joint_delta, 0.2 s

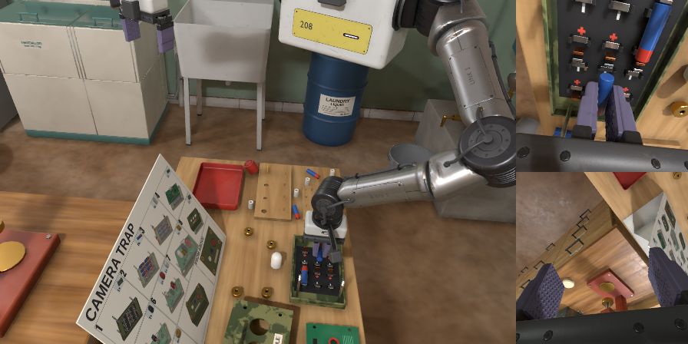R joints 69 59 -48 124 94 -115 62, 409 -300 472, 0 0 -100, 0 100 0, 94. L joints 68 36 -121 104 56 -55 -69, 377 181 51, 0 0 -100, 45 -90 0, 13. Torso joints 505. Base. Camera 1013 372 803, -67 -40 -63, -55 84 4

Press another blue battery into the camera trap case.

L499499500499499500500496 B500500500
